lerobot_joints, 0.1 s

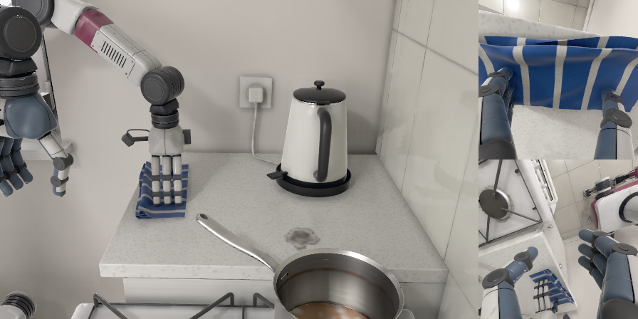R joints 159 38 62 107 129 86 73, 508 -174 1083, 0 0 -100, -96 27 0, 60, tips 0 -40 145, 23 38 147, 0 38 147, -23 38 147. L joints 151 -2 17 79 -13 -56 -64, 661 124 927, 0 0 -100, -10 100 0, 126, tips 0 76 145, 23 -73 147, 0 -74 146, -23 -74 147. Torso joints 120. Camera 843 -807 1416, -2 91 -41, 100 2 0
{"right_j1.pos": 159.3, "right_j2.pos": 37.5, "right_j3.pos": 61.5, "right_j4.pos": 106.8, "right_j5.pos": 129.0, "right_j6.pos": 86.5, "right_j7.pos": 73.4, "right_grip.pos": 47, "right_thumb_x.pos": 0.0, "right_thumb_y.pos": -39.7, "right_thumb_z.pos": 144.6, "right_index_x.pos": 23.0, "right_index_y.pos": 37.7, "right_index_z.pos": 146.8, "right_middle_x.pos": 0.0, "right_middle_y.pos": 37.7, "right_middle_z.pos": 146.7, "right_ring_x.pos": -23.0, "right_ring_y.pos": 38.1, "right_ring_z.pos": 146.6, "left_j1.pos": 150.8, "left_j2.pos": -2.4, "left_j3.pos": 17.1, "left_j4.pos": 78.6, "left_j5.pos": -13.0, "left_j6.pos": -56.1, "left_j7.pos": -63.6, "left_grip.pos": 100, "left_thumb_x.pos": 0.0, "left_thumb_y.pos": 75.8, "left_thumb_z.pos": 145.0, "left_index_x.pos": 23.0, "left_index_y.pos": -73.0, "left_index_z.pos": 146.6, "left_middle_x.pos": 0.0, "left_middle_y.pos": -73.7, "left_middle_z.pos": 146.5, "left_ring_x.pos": -23.0, "left_ring_y.pos": -73.9, "left_ring_z.pos": 146.6, "t1.pos": 120.1}

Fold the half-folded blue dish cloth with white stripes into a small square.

{"right_j1.pos": 159.4, "right_j2.pos": 37.5, "right_j3.pos": 61.6, "right_j4.pos": 106.8, "right_j5.pos": 129.0, "right_j6.pos": 86.5, "right_j7.pos": 73.4, "right_grip.pos": 47, "right_thumb_x.pos": 0.0, "right_thumb_y.pos": -39.1, "right_thumb_z.pos": 144.5, "right_index_x.pos": 23.0, "right_index_y.pos": 37.8, "right_index_z.pos": 146.5, "right_middle_x.pos": 0.0, "right_middle_y.pos": 37.8, "right_middle_z.pos": 146.6, "right_ring_x.pos": -23.0, "right_ring_y.pos": 37.5, "right_ring_z.pos": 146.3, "left_j1.pos": 153.6, "left_j2.pos": -1.8, "left_j3.pos": 17.9, "left_j4.pos": 84.8, "left_j5.pos": -13.3, "left_j6.pos": -52.7, "left_j7.pos": -63.7, "left_grip.pos": 100, "left_thumb_x.pos": 0.0, "left_thumb_y.pos": 72.6, "left_thumb_z.pos": 146.4, "left_index_x.pos": 23.0, "left_index_y.pos": -72.4, "left_index_z.pos": 146.7, "left_middle_x.pos": 0.0, "left_middle_y.pos": -74.1, "left_middle_z.pos": 146.1, "left_ring_x.pos": -23.0, "left_ring_y.pos": -72.9, "left_ring_z.pos": 147.1, "t1.pos": 119.7}
